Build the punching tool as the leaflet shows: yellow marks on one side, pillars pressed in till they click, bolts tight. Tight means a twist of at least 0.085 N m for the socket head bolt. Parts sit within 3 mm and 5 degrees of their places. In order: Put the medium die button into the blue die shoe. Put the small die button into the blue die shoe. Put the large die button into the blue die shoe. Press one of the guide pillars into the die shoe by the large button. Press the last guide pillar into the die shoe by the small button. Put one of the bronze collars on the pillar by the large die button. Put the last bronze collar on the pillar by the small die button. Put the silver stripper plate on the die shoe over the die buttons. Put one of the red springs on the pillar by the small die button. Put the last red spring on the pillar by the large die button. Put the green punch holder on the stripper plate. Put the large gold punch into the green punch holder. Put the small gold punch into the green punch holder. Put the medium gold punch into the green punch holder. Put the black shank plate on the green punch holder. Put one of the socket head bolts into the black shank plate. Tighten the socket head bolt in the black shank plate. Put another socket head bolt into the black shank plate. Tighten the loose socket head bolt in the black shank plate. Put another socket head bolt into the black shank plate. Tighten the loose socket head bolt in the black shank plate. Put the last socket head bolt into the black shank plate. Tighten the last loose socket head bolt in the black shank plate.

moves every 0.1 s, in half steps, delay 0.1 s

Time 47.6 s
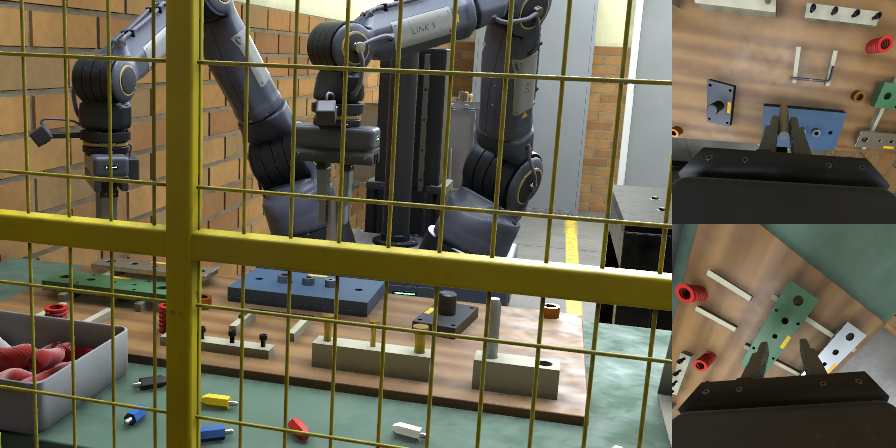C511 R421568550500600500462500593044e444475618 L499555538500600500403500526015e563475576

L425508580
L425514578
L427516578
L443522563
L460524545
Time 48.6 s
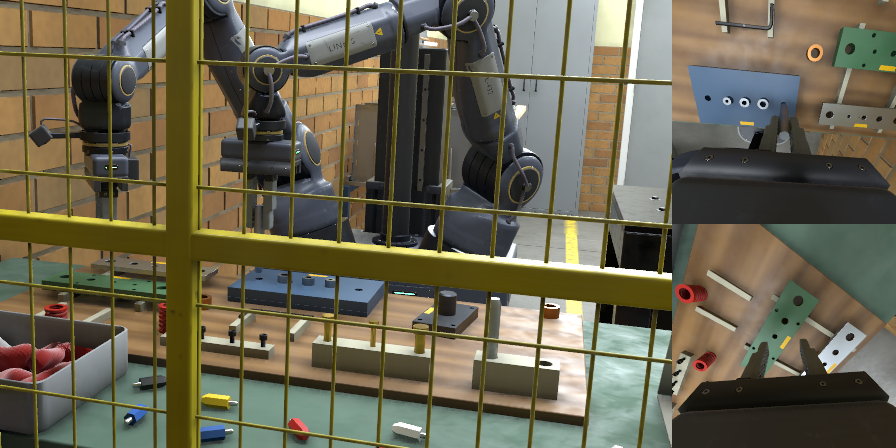C511 R421568550500600500462500593044e444475618 L475563562500600500403500526015e547477580

hold
hold
hold
L504496499
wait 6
L503504504
L503508506
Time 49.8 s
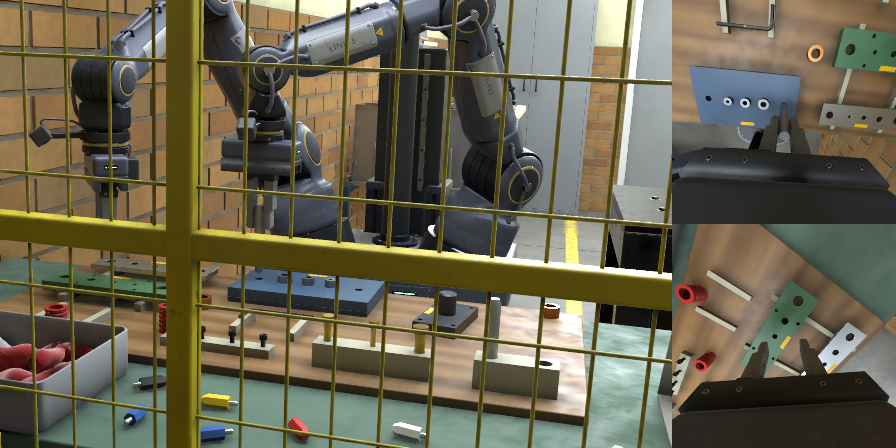C511 R421568550500600500462500593044e444475618 L475563562500600500403500526015e547477580

L503512504
L502512502
L504510501
L504506501
hold
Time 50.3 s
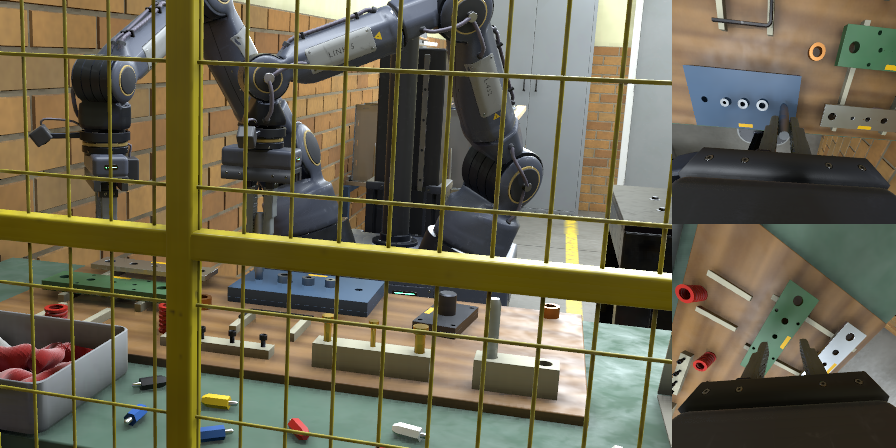C511 R421568550500600500462500593044e444475618 L476566562500600500403500526015e546478580

hold
hold
L502504502
L502508502
L502512500
L502512500
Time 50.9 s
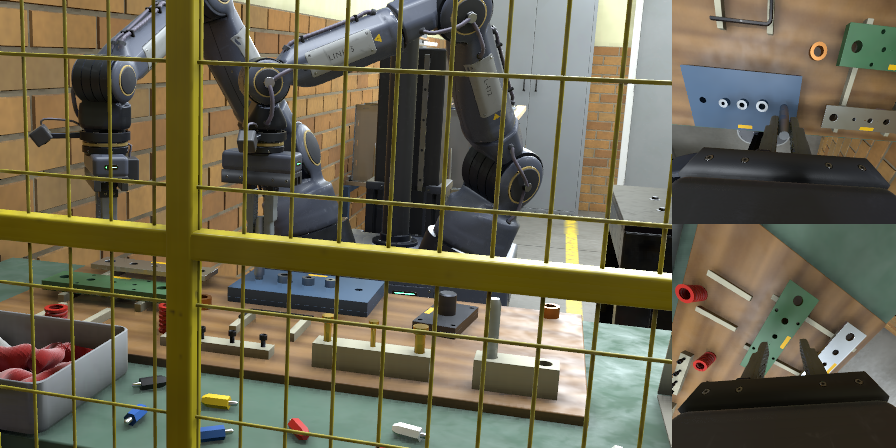C511 R421568550500600500462500593044e444475618 L476568562500600500403500526015e546478580

L502512500
L502510500
L502510500
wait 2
L502506500
L502502500
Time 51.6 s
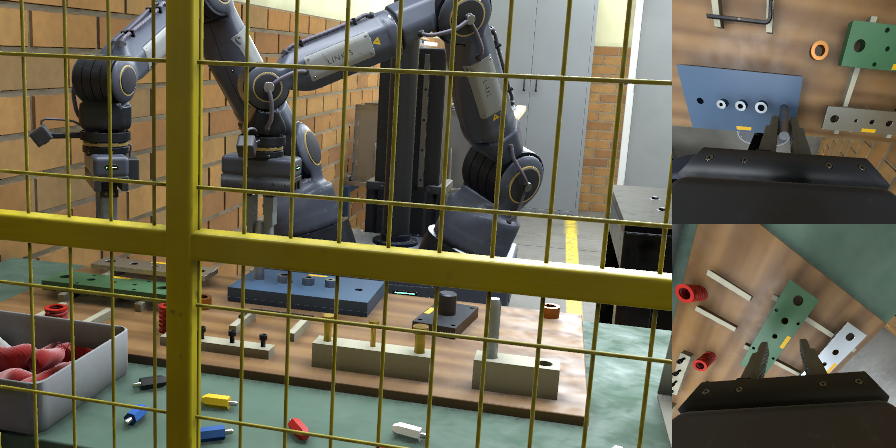C511 R421568550500600500462500593044e444475617 L475569562500600500403500526015e545479579

L502498500
L502494500
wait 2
L502496500
L502498500498500500515
L502500500498500500513e501504492
Le503504491
hold
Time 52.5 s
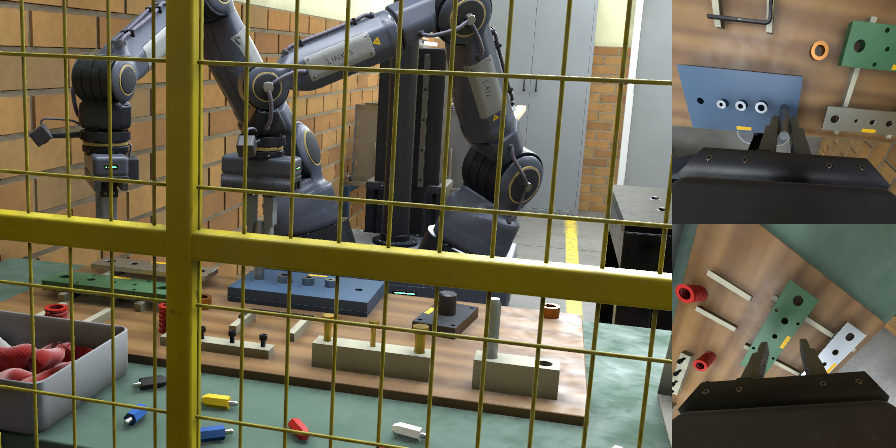C511 R421568550500600500462500593044e444475618 L475569562500600500403500526015e545479579

hold
hold
hold
hold
L502484502
L502466502
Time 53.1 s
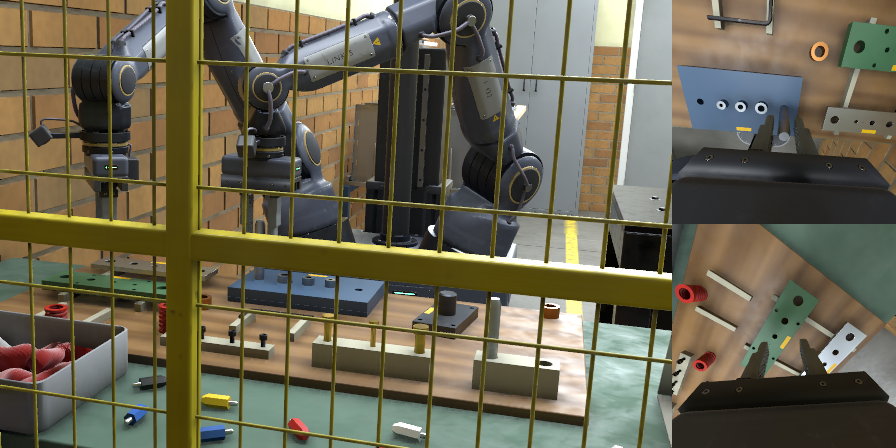C511 R421568550500600500462500593044e444475618 L475569562500600500403500526028e546479579

L502448502
L504442499
L514450486
L530462469500502500505
L548474446
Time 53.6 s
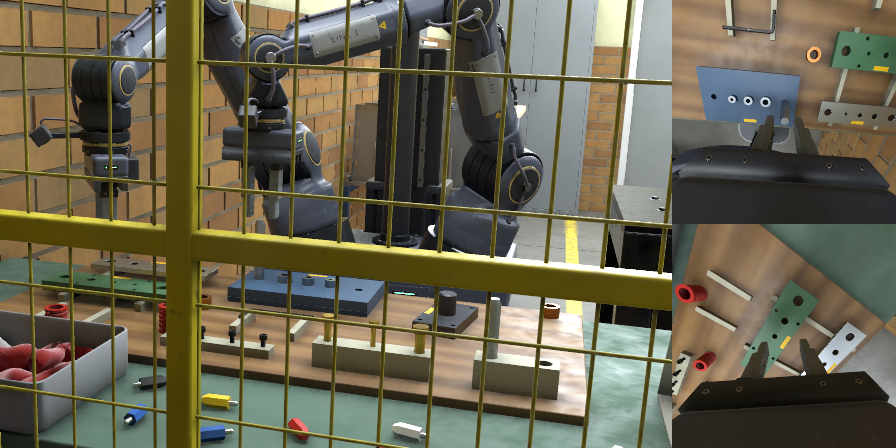C511 R421568550500600500462500593044e444475618 L476558561500600500403500526028e549476580

L564478429500500500503
L572484418
L572488418
L574492416
L572492418
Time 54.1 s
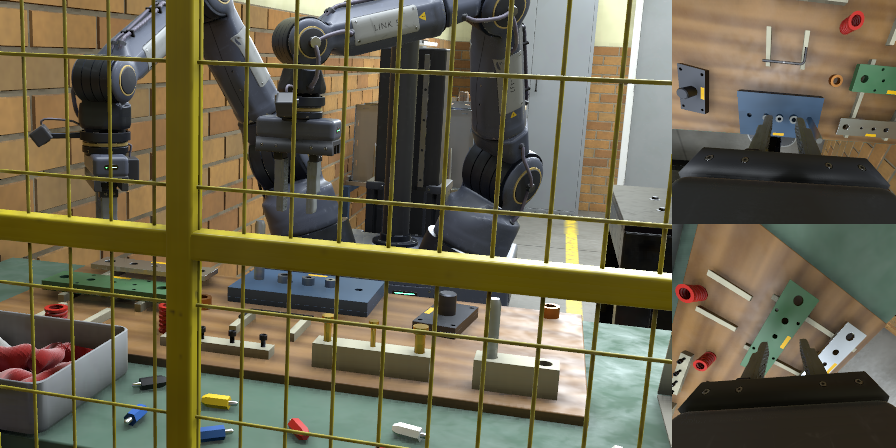C511 R421568550500600500462500593044e444475618 L493553541500600500404500526031e562475575

L572494418
L574496416500500500503
L572498418
L574498416
L572500418
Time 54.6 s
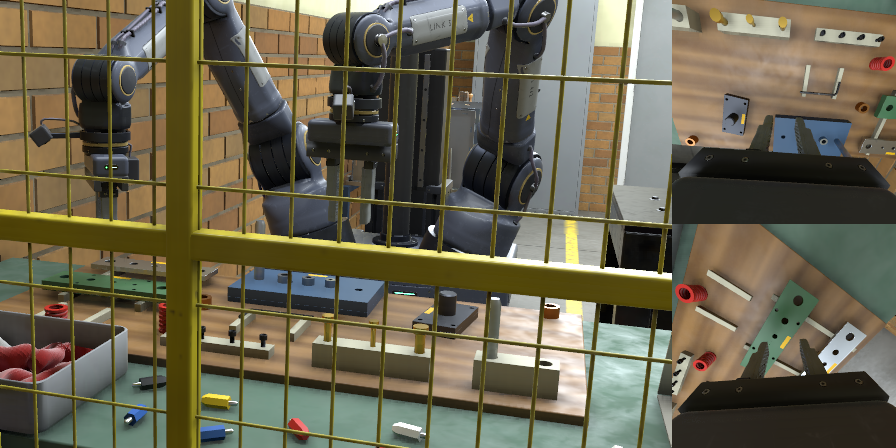C511 R421568550500600500462500593044e444475618 L511552519500600500404500526033e570478570

L572500418
L570502418
L570504418
L572506418
L572506418
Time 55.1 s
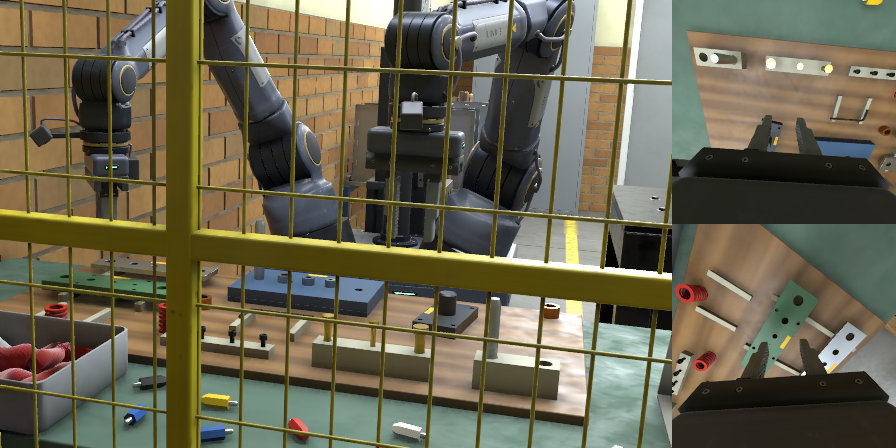C511 R421568550500600500462500593044e444475618 L529553498500600500404500527034e574485561

L570510418
L569516421
L557520435
L543522453
L525520476
